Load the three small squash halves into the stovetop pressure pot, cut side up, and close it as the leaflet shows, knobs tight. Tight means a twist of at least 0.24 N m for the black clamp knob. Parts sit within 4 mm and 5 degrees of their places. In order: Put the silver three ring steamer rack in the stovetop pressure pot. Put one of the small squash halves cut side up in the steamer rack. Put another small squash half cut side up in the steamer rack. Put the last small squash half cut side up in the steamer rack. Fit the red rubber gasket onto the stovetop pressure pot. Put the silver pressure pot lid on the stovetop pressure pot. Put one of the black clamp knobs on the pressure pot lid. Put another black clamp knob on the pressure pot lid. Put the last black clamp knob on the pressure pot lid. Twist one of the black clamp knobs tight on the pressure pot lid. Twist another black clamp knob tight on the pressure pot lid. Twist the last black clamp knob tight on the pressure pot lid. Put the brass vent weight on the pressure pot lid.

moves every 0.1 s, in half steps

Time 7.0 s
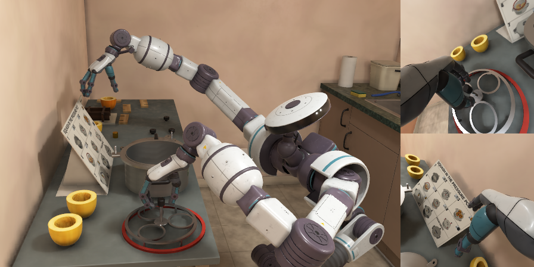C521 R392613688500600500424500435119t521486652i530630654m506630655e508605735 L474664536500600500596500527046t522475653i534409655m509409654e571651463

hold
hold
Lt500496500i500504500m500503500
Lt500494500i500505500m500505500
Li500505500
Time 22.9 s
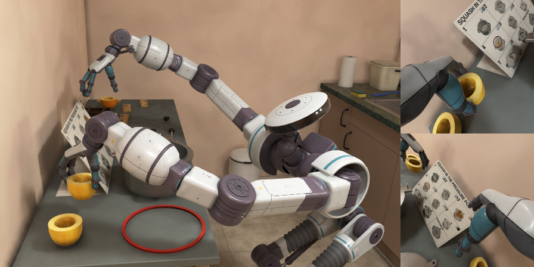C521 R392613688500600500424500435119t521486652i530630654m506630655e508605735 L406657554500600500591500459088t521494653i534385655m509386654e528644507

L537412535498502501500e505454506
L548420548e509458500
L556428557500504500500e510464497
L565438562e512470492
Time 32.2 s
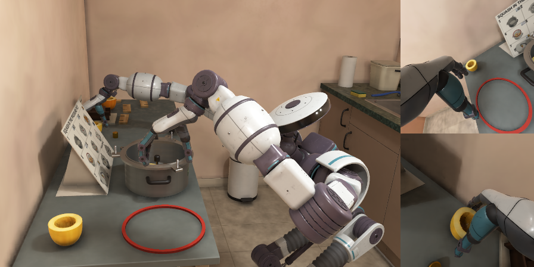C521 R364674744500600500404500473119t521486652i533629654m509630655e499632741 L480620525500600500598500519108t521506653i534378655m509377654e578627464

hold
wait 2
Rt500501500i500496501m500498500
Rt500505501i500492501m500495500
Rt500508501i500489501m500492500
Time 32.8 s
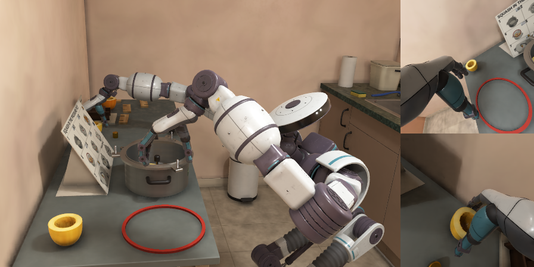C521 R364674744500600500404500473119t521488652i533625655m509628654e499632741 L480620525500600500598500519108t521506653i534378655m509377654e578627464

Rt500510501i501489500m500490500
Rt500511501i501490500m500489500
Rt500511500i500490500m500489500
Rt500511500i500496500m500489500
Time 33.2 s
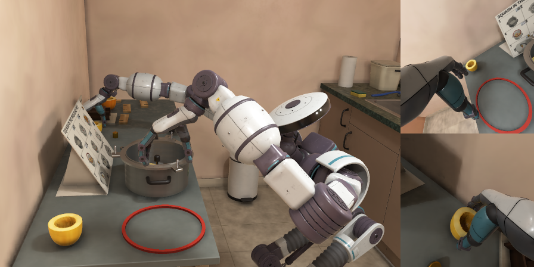C521 R364674744500600500404500473094t522500653i534613655m509615654e499632741 L480620525500600500598500519108t521506653i534378655m509377654e578627464

Rt500504500m500499500
Rt500517502i499492501m500495500
Rt501530500i499484500m500488499
Rt501535499i499482500m500485499
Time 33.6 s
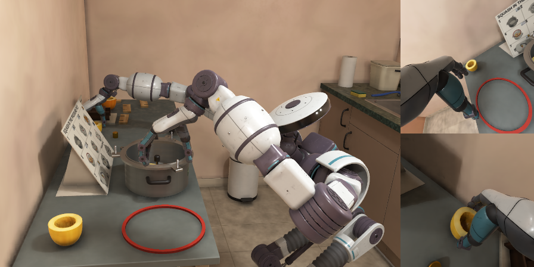C521 R364674744500600500404500473089t521503654i534612655m509613655e499632741 L480620525500600500598500519108t521506653i534378655m509377654e578627464

R500500500t502535497i499480499m500484498
R500496500m500484498
R500476500
R499448498i498481500
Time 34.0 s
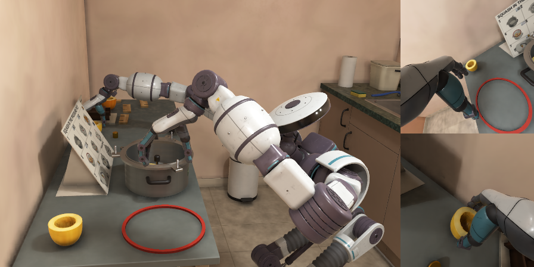C521 R364673744500600500404500473088t521503653i535611655m509612654e499631741 L480620525500600500598500519108t521506653i534378655m509377654e578627464

R504414494500500500500
R508392489
R519390475500498500500
R530400461502494499500
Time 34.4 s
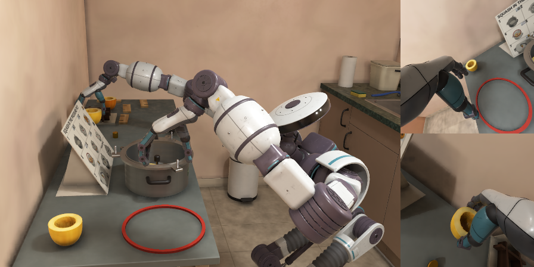C521 R366653741500600500404500472088t522503653i535612655m509612654e498623736 L480620525500600500598500519108t521506653i534378655m509377654e578627464

R540412450502492499500
R546418443500492500500
R550422438499492498500
R548422435499492498500
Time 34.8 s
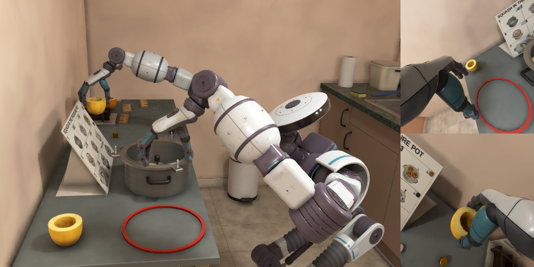C521 R375636730500600501406500467088t522503653i535612655m509612654e505617740 L480620525500600500598500519108t521506653i534378655m509377654e578627464

R548422433499490498500e526466503
R546422434499490498500e523466498
R548420435499492498500e520464495
R550422434500492500500e521468499
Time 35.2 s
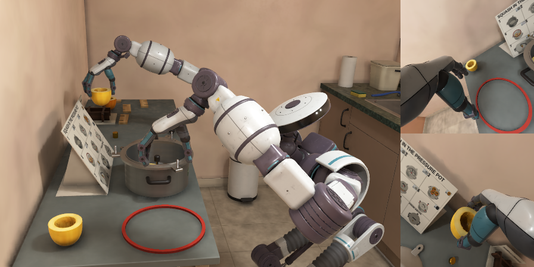C521 R385620717500600501408500461088t522503653i535612655m509612654e511610741 L480620525500600500598500519108t521506653i534378655m509377654e578627464

R555434429500490500500e523474502
R558448423497488499500e523482507
R560472418497488499500
R563490414499488498500
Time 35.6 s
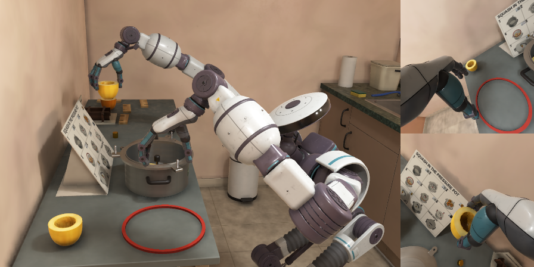C521 R398609701499600500411500454088t522503653i535612655m509612654e516606743 L480620525500600500598500519108t521506653i534378655m509377654e578627464

R567506413499488498500
R566514411499488498500
R564522412497488499500
R563528414496488497500
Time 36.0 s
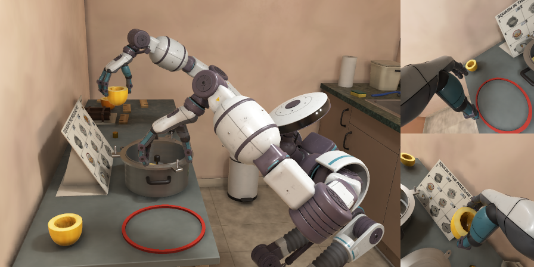C521 R412612683499600501415500447088t522504653i535612655m509612654e520609748 L480620525500600500598500519108t521506653i534378655m509377654e578627464

R562530417496488497500
R561532415499488498500
R561530415499488498500
R564530416499488498500
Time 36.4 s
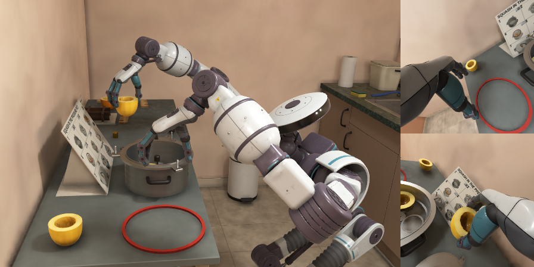C521 R426619665500600501420501440088t522504653i535611655m509612654e522611751 L480620525500600500598500519108t521506653i534378655m509377654e578627464

R565530418497488499500
R565530418497488499500
R562532417497488499500
R559536416499488498500t503535498
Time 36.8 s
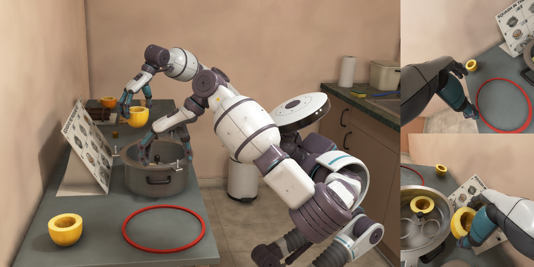C521 R440625648499600501426500433088t522504653i535611655m509612654e522611751 L480620525500600500598500519108t521506653i534378655m509377654e578627464

R556544418498488496500
R551552427496490497500
R537560449497494499500
R524564471497496499500
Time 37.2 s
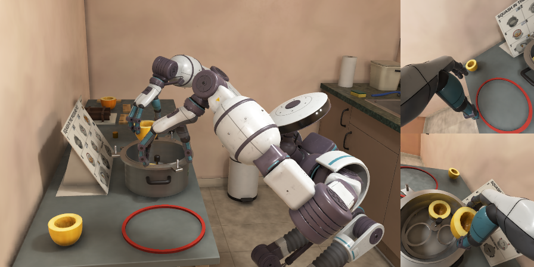C521 R450636634500600501430501428088t523503654i535611655m509612654e521610750 L480620525500600500598500519108t521506653i534378655m509377654e578627464

R509562487
R503552496
R500528500
hold
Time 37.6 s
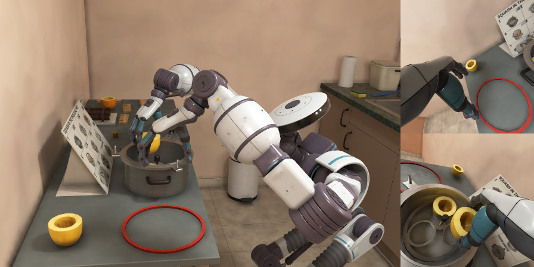C521 R452647632500600500431500428088t523503654i535611655m509612654e520615752 L480620525500600500598500519108t521506653i534378655m509377654e578627464

hold
hold
hold
R499516503
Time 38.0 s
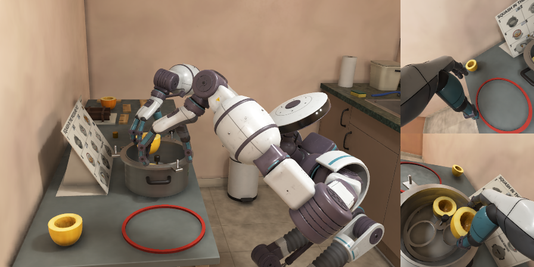C521 R452647632500600500431500428088t523503654i535611655m509612654e520615752 L480620525500600500598500519108t521506653i534378655m509377654e578627464

R499534503
R500552504
R499558503
R501562502
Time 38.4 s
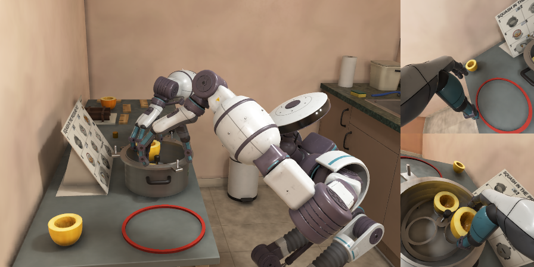C521 R451657633501600500431500428088t522503654i535611655m509612654e519620754 L480620525500600500598500519108t521506653i534378655m509377654e578627464

R502558499e491536509
R502544499e494526505
R500528500
R500518500
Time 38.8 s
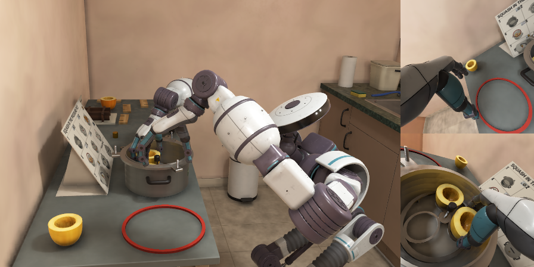C521 R452667633501600500431500428088t523503654i535611655m509612654e518625755 L480621525500600500598500519108t521506653i534378655m509377654e578627464

R502516499
R502510499t501535498i497480500
hold
hold
R502500499t500526499i498485500m501488499
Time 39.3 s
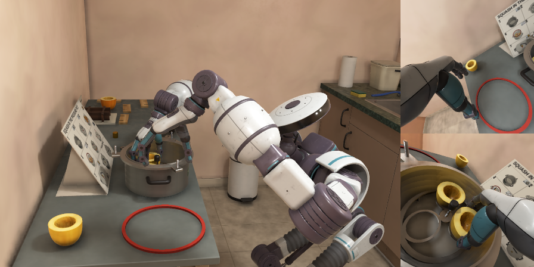C521 R452669633501600500431500428088t522503654i534611655m508612654e518626755 L480620525500600500598500519108t521506653i534378655m509377654e578627464

R500502500t500509500i499495500m500496500
R500500500t501500500i500501500m500501500
R500496500t500499500
R500494500i500501500m500501500
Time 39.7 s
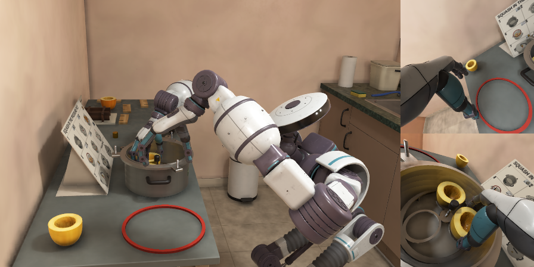C521 R452669633500600500431500428091t523502653i534613655m508613655e518626755 L480620525500600500598500519108t521506653i534378655m509377654e578627464

Rt500500501
Rt500498500i500503500m500503500
R500498500t500494500i500507500m500508500
Rt499492500i499509500m501509500
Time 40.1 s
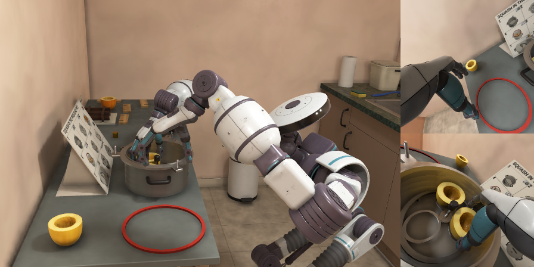C521 R452669633500600500431500428098t523499654i535617655m508617655e518626755 L480620525500600500598500519108t521506653i534378655m509377654e578627464

Rt499495500i499506500m501506500
R500498500 L496502500t500502500i500498500m500498500
R499478498 L479510497t500505499i500498501m500495500
R497454499 L457522494t500507498i500493499m500493500
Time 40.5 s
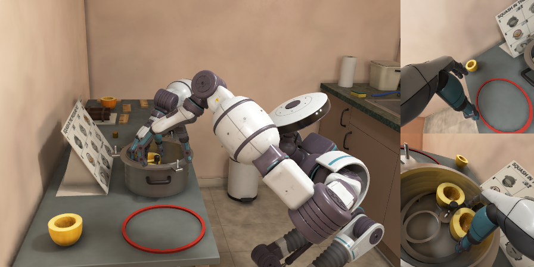C521 R452667632500600500431500428109t522494654i534623655m509623655e518625755 L478621525500600500598500519113t521508653i534375655m509376654e577627465

R499426503 L434536487500502500500m500494500e472514511
R500406509t500501500i500499500m500499500 L415544485500504500500e465520515
R495400527t500502500 L407548487e457522521
R486414549502502499500t500513502i500494501m500493500 L406552490500502500500e455524522
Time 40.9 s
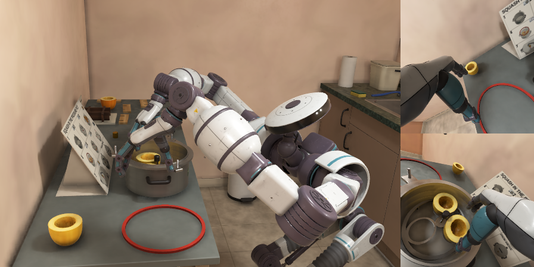C521 R452651634500600500431500428108t522494654i534622655m509622655e520619754 L464628522500600500599499517119t521513652i533373655m509370654e569631468

R473434573t500501500i500498500m500498500 L405550492499504503500e454524524
R467454589500504500500t500507501i500496501m500496500 L405548492499504503500e455524526
R464468595500504500500t500516501i500491501m500492500 L406550490e456524528
R463470598502504499500t500497499i500501500m499500500 L406554490499502503500e453524531
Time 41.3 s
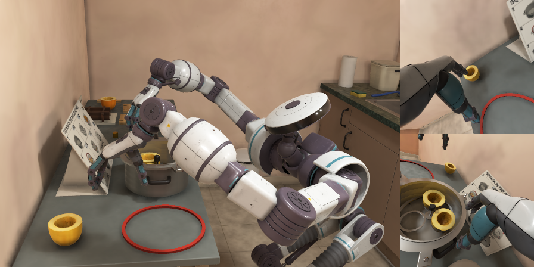C521 R445638652500600499429500429092t522504655i534616656m509616655e523625758 L442640519501600500599499515119t521514651i533373655m509370654e559636474

R464468597502504499500i500503499m500503500 L406552490499504503500e451520537
R469468597503504501500 L407554491e452526539
R467470598503504501500 L406552490499502503500e450520544
R465472599502504499500 L404552489499502503500
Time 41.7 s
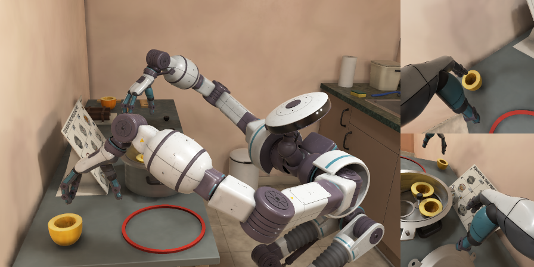C521 R437631672500600500428500431101t522497654i534619655m509619655e525631761 L423651517501600500599499512119t521514651i533373655m509370654e548640482

R467468598502504499500 L406546490499504503500
R469470597503504501500t500499500 L414548492
R469470597503504501500 L435544494
R469474593503504501500 L458536496
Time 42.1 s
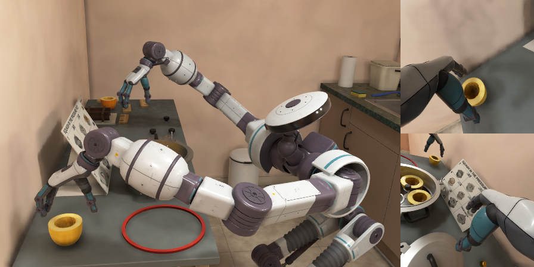C521 R430624693500600500426500433103t522496653i534619655m509619655e526632763 L405661515501600500599499510119t521514651i533373655m509370654e537643494

R476480574503504501500 L481518498
R483484553503504501500 L495504498
R491492527 L500500500499502503500
hold
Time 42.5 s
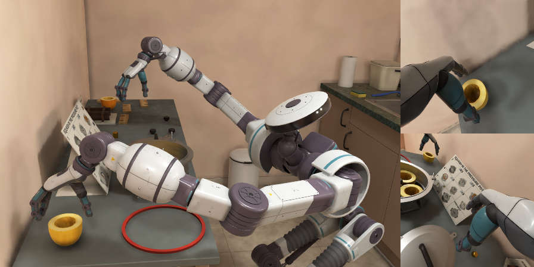C521 R426621705500600500424500435103t521496653i534619655m509619655e526631762 L403663514500600500599500510119t521514651i533373655m509370654e535645495

hold
hold
hold
hold
hold
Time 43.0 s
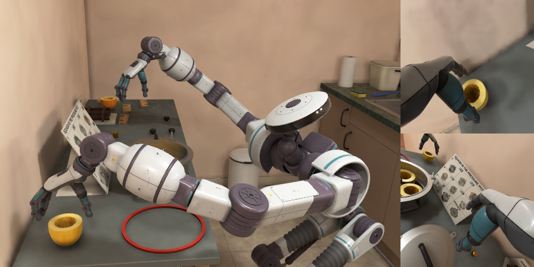C521 R426621705500600501424500435103t521496653i534619655m509619655e526631762 L403664514500600500600500510119t521514651i533373655m509370654e535645495

hold
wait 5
L502518499
L502538499e506516486
L501548497
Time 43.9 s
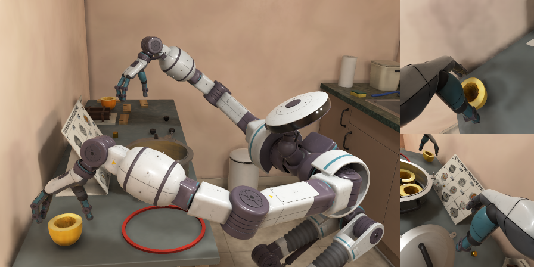C521 R426621705500600501424500435103t521496653i534619655m509619655e526631762 L403668514500600499600500510119t521514651i534373654m509370654e536647494

L501540497
L503524501
hold
R501500502
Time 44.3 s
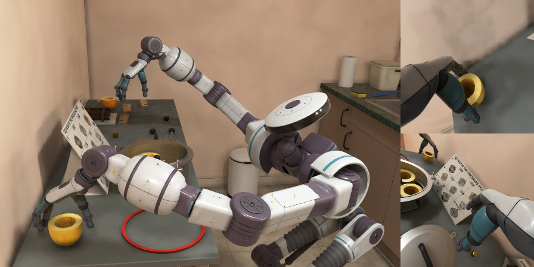C521 R426621705500600501424500435103t521496653i534619655m509619655e526632762 L403673514500600499600500510119t521514651i534373654m509370654e537650492

hold
hold
hold
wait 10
Lt500492502i500501500m500502500
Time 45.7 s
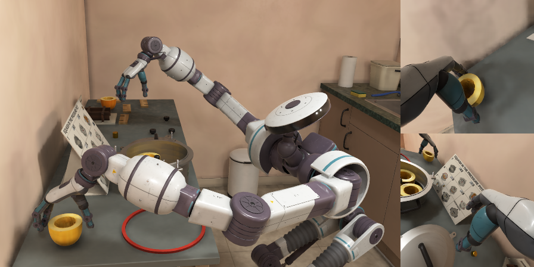C521 R426621705500600501424500435103t521496653i534619655m509619655e526632762 L403673514500600500600500510119t521514651i534372654m509370654e537650492

Lt500488502i500505500m500505500
Lt500486501i500507500m500509500
Lt500487500i500501499m500511500
Lt500489500i500493498m500511500
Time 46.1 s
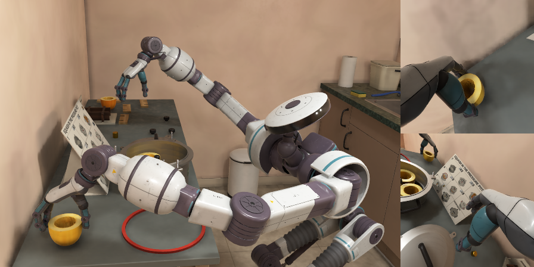C521 R426621705500600501424500435103t521496653i534619655m509619655e526632762 L403673514500600500600500510099t521499653i533381656m509378654e537650492

Lt500495500m500511500
Lt500500501m500511500
Lt501484500i500509502m500505500
Lt501469498i500516503m500509500
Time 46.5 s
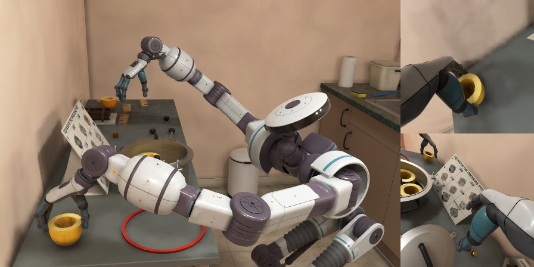C521 R426621705500600501424500435103t521496653i534619655m509619655e526632762 L403673514500600500600500510097t521497653i533374655m509386654e537650492

L500500500t502457495i499520503m500514499
Lt501463496m500519499
Lm500521498
L500496500t501464495
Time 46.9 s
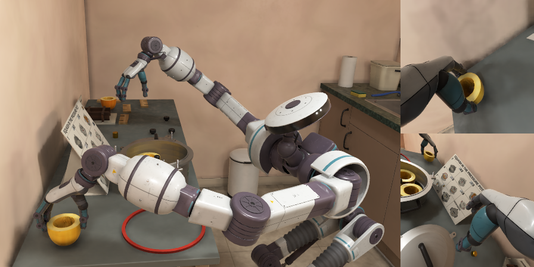C521 R426621705500600501424500435103t521496653i534619655m509619655e526632762 L403673514500600500600500510089t521492654i533382656m509383654e537650492

L498476501
L498448501
L506414508500502500500
L516396519500506500500e501444515
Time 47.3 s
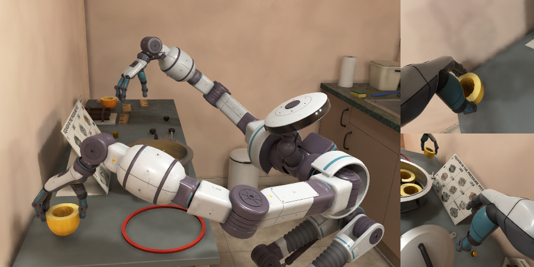C521 R425621705500600501424501435103t521496653i534619655m509619655e526632762 L404661515500600500600500509089t521491653i533381656m509383654e536645494

L531406541500514500500e507452505
L542430560500522500500e511472495
L553448574500528500500e514486487
Re496506500 L564460582500532500500e516496479
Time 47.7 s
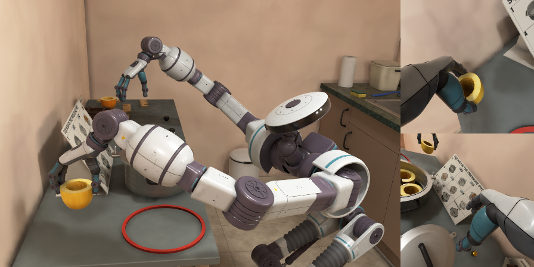C521 R426621705500600501424500435103t521496653i534619655m509619655e526631762 L413647528500600499600500492089t521491653i533381656m509383654e538638494

L567464588500534500500e516496481
L567468588502534499500e506496490
L565466589501532497500e502496499
L565466589501532497500e499496503
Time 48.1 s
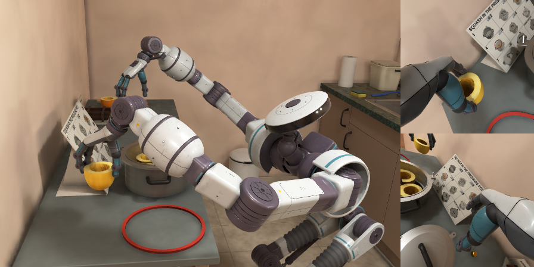C521 R426621705500600501424500435103t521496653i534619655m509619655e526632762 L425641545499600499596501471089t521491653i533381656m509383654e541637491

L563468590501534497500e498494505
L563466590502534499500e494490510
L565466593502534499500e493494512
L567474592501534497500e488498517
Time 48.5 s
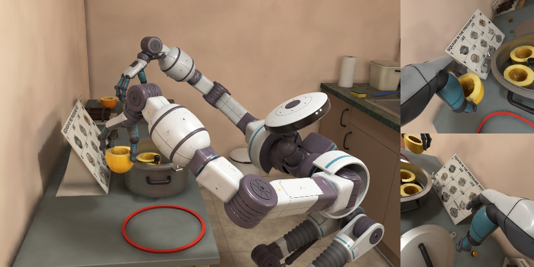C521 R426621705500600501424501435103t521496653i534619655m509619655e526632762 L439634566499600499584501446089t521491653i534381656m509383654e540636492

L566480591501534497500e488500517
L564486591501534497500e485502520
L565492593501534497500e481506525
L569496593501534497500e481508525
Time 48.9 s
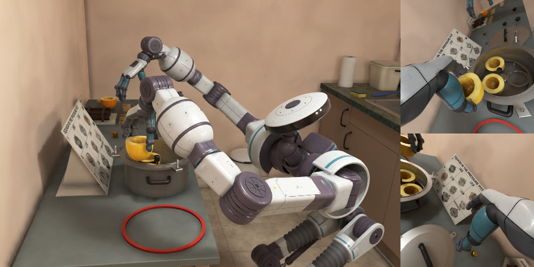C521 R426621705500600501424501435103t521496653i534619655m509619655e526632762 L453632586499600499569500427089t521491653i534381656m509383654e537636496

L568500591502534499500e481508525
L568500591502534499500e477510531
L568500591501534497500e475508536
L567500592501534497500e473506542
